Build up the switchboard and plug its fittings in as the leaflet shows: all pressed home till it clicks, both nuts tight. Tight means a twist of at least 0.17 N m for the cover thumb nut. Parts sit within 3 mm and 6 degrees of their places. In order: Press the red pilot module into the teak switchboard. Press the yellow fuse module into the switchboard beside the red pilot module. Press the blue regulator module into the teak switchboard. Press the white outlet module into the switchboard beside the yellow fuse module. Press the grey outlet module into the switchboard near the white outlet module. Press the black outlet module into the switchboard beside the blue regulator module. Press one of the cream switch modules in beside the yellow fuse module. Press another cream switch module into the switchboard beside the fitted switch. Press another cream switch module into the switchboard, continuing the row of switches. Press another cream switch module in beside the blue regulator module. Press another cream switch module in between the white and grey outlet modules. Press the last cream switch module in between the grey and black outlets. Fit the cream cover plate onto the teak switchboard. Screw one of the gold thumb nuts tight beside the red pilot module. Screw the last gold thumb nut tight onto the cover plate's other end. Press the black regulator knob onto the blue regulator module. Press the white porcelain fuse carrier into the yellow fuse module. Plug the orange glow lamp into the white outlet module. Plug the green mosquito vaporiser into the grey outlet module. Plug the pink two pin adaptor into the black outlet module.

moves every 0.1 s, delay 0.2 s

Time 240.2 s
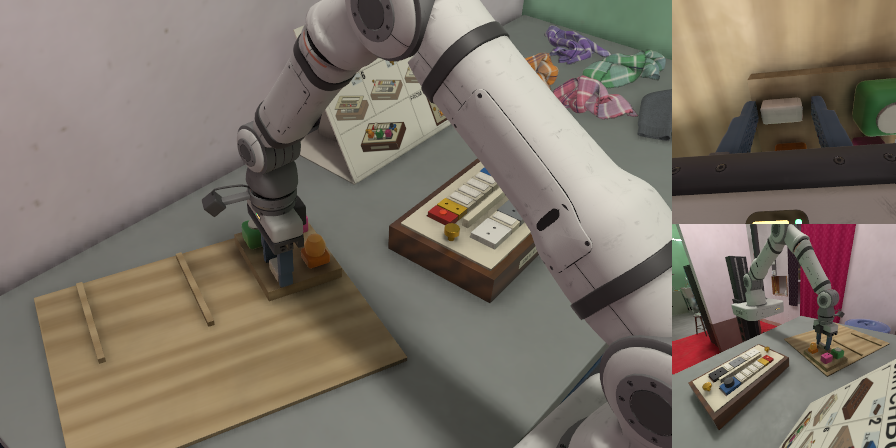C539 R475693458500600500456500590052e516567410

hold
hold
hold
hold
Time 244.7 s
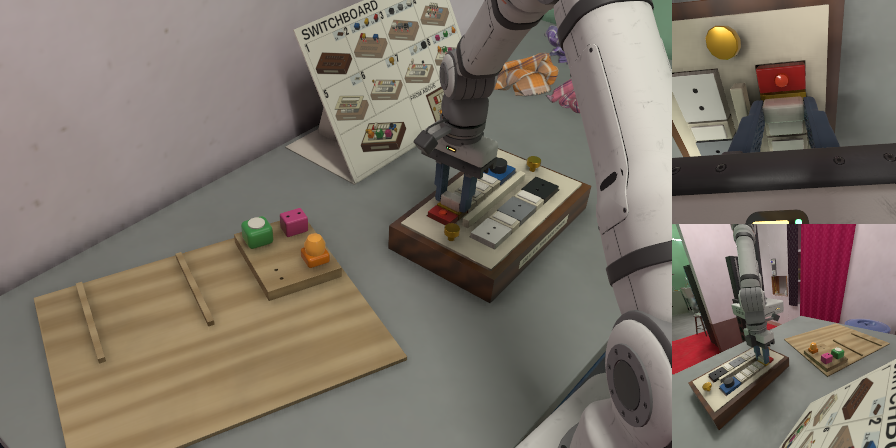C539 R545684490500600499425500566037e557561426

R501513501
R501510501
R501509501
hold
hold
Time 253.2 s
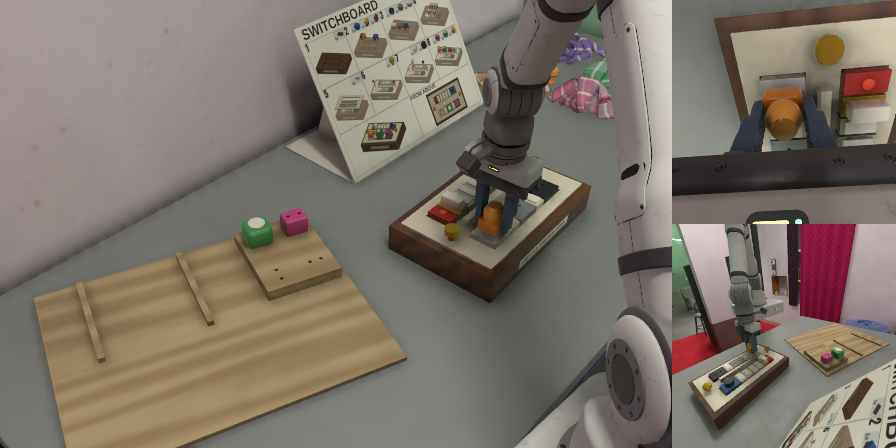C539 R559682473501600500425501566035e564550417

R501505500500500500514
R501504500500500500509
hold
hold
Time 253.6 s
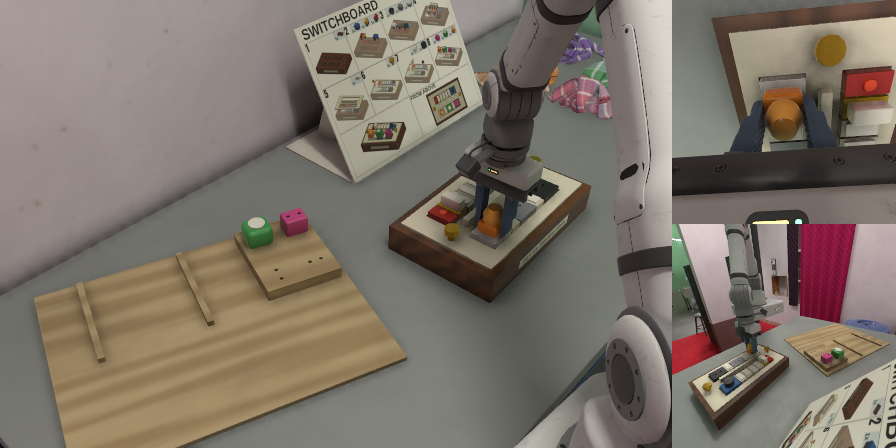C539 R559683473501600500425500566036e564550418

R500502499
R500494499
R500485499
R499479500500500501500
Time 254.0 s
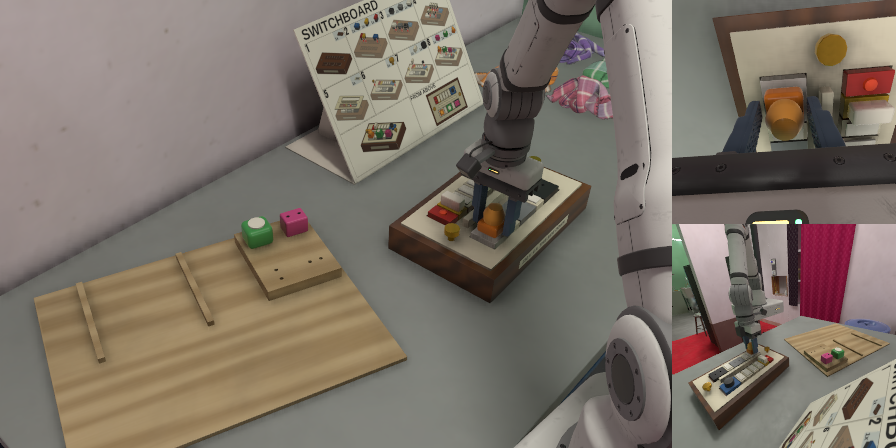C539 R559682473501600500425501566044e564550418

R499479501
R500484501
R500491500499500500500
hold
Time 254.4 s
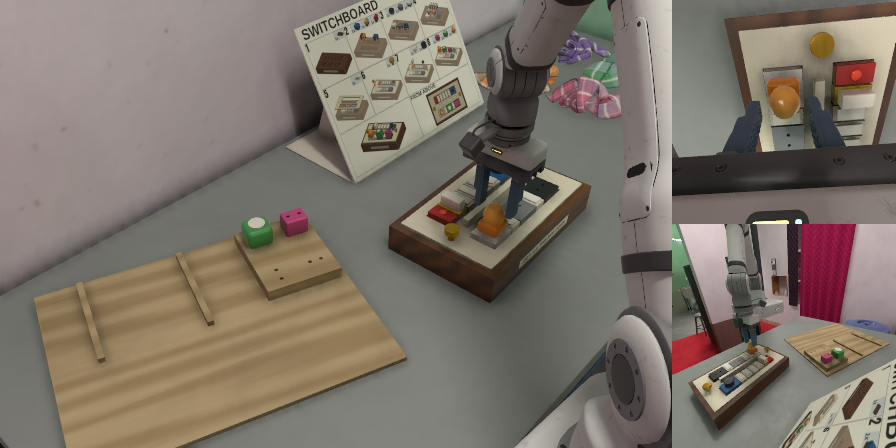C539 R559673473500600500425500566044e565545413

R500502500
hold
R500504500500500500462
hold
R500504500
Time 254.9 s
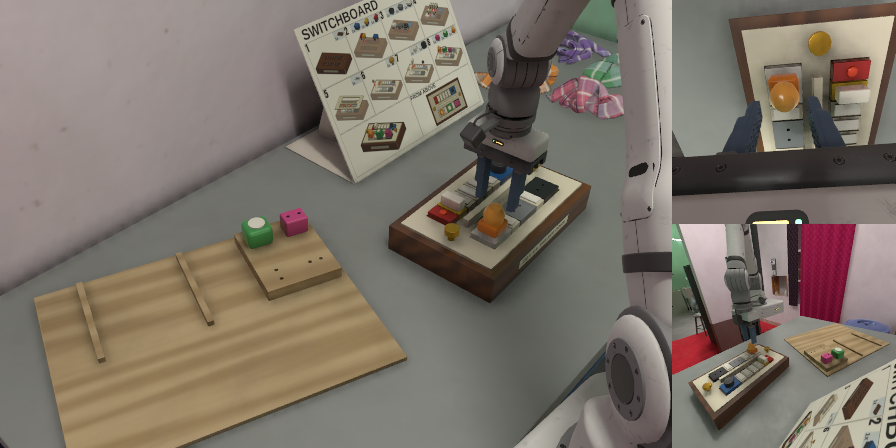C539 R559670473500600500425500566044e565544411

hold
hold
hold
hold
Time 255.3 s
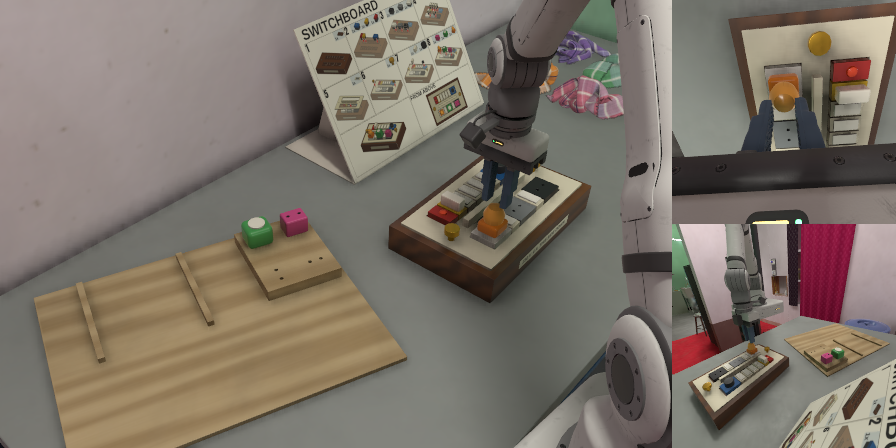C539 R559670473500600500425500566012e565544411

hold
R500505500
R500508500
R500510500
R500510500
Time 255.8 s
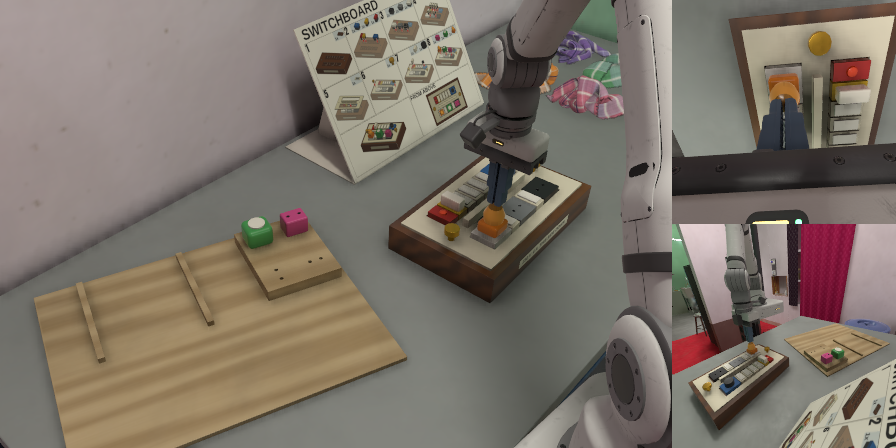C539 R559671473500600500425500566002e565544411

R500508500
hold
hold
R497497500
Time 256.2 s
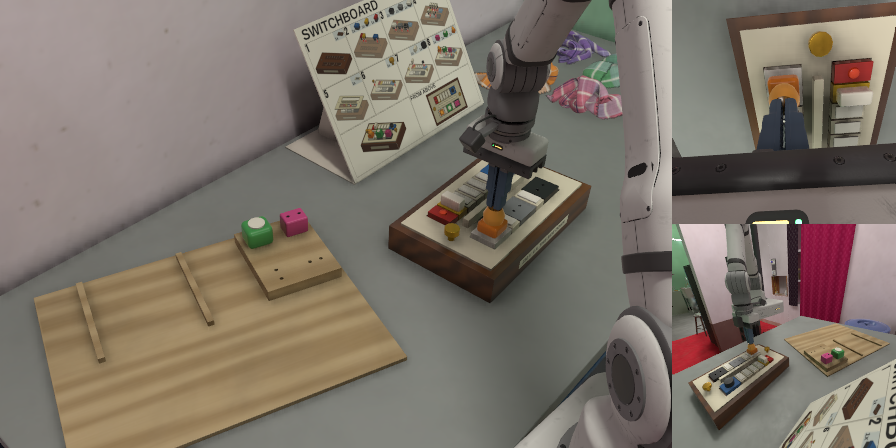C539 R559672473500600500425500566002e565545412

R490488500500501500540
R475486502500503500540
R460491502500505500540
R449499504500505500540
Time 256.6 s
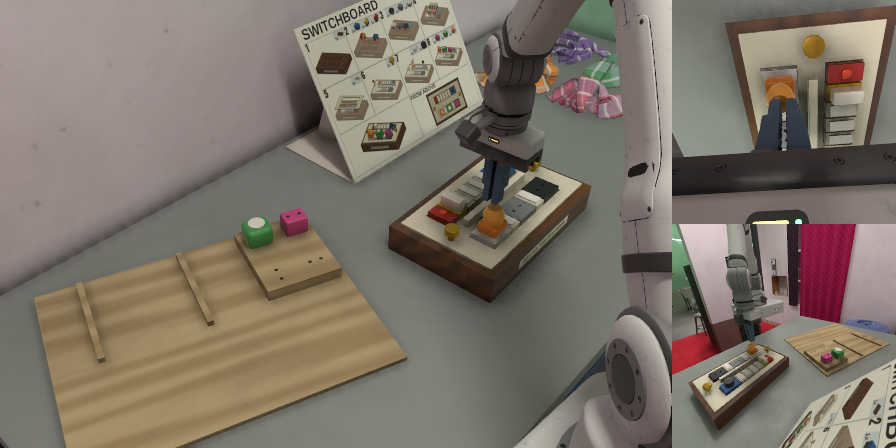C539 R555668473500600500426500567014e563543410

R445503504500505500534
R444506503500506500500
R445508503500506500500
R445509504500506501500
